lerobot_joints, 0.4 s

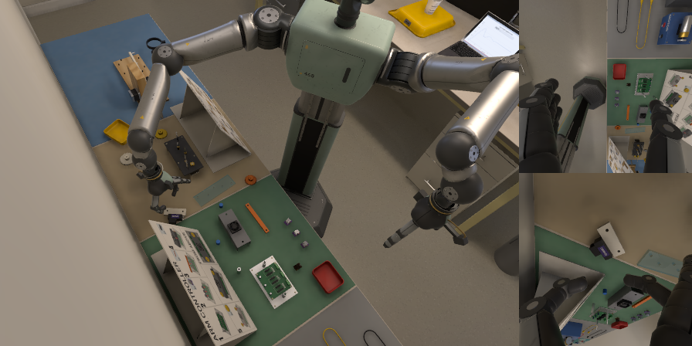R joints 78 51 -96 67 -64 14 -70, 601 -372 972, 6 28 -96, -100 6 -5, 47, tips 0 -33 129, 23 103 129, 0 31 131, -23 103 129. L joints 144 35 -144 86 -79 43 -96, 559 363 1327, 0 0 -100, 77 -63 0, 126, tips 0 76 145, 23 -74 147, 0 -74 147, -23 -74 147. Torso joints 899. Base. Camera 1077 73 2160, -52 -14 -84, -38 92 8
{"right_j1.pos": 77.7, "right_j2.pos": 51.3, "right_j3.pos": -96.2, "right_j4.pos": 67.0, "right_j5.pos": -64.0, "right_j6.pos": 13.6, "right_j7.pos": -70.0, "right_grip.pos": 37, "right_thumb_x.pos": 0.0, "right_thumb_y.pos": -33.3, "right_thumb_z.pos": 128.8, "right_index_x.pos": 23.0, "right_index_y.pos": 102.7, "right_index_z.pos": 128.9, "right_middle_x.pos": 0.0, "right_middle_y.pos": 31.4, "right_middle_z.pos": 130.6, "right_ring_x.pos": -23.0, "right_ring_y.pos": 102.6, "right_ring_z.pos": 128.9, "left_j1.pos": 144.4, "left_j2.pos": 35.4, "left_j3.pos": -144.1, "left_j4.pos": 85.5, "left_j5.pos": -78.6, "left_j6.pos": 42.5, "left_j7.pos": -95.6, "left_grip.pos": 100, "left_thumb_x.pos": 0.0, "left_thumb_y.pos": 75.7, "left_thumb_z.pos": 144.9, "left_index_x.pos": 23.0, "left_index_y.pos": -74.1, "left_index_z.pos": 146.5, "left_middle_x.pos": 0.0, "left_middle_y.pos": -74.1, "left_middle_z.pos": 146.5, "left_ring_x.pos": -23.0, "left_ring_y.pos": -74.1, "left_ring_z.pos": 146.5, "t1.pos": 899.0, "forward.pos": 0.0, "left.pos": 0.0, "turn_left.pos": 0.0}

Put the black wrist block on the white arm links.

{"right_j1.pos": 80.5, "right_j2.pos": 39.7, "right_j3.pos": -106.1, "right_j4.pos": 62.4, "right_j5.pos": -66.5, "right_j6.pos": 3.7, "right_j7.pos": -86.0, "right_grip.pos": 38, "right_thumb_x.pos": 0.0, "right_thumb_y.pos": -33.3, "right_thumb_z.pos": 128.5, "right_index_x.pos": 23.0, "right_index_y.pos": 102.7, "right_index_z.pos": 129.0, "right_middle_x.pos": 0.0, "right_middle_y.pos": 32.2, "right_middle_z.pos": 130.9, "right_ring_x.pos": -23.0, "right_ring_y.pos": 103.1, "right_ring_z.pos": 129.5, "left_j1.pos": 144.4, "left_j2.pos": 35.4, "left_j3.pos": -144.0, "left_j4.pos": 85.5, "left_j5.pos": -78.6, "left_j6.pos": 42.5, "left_j7.pos": -95.6, "left_grip.pos": 100, "left_thumb_x.pos": 0.0, "left_thumb_y.pos": 75.8, "left_thumb_z.pos": 144.9, "left_index_x.pos": 23.0, "left_index_y.pos": -74.1, "left_index_z.pos": 146.5, "left_middle_x.pos": 0.0, "left_middle_y.pos": -74.1, "left_middle_z.pos": 146.5, "left_ring_x.pos": -23.0, "left_ring_y.pos": -74.1, "left_ring_z.pos": 146.5, "t1.pos": 898.9, "forward.pos": 0.0, "left.pos": 0.0, "turn_left.pos": 0.0}
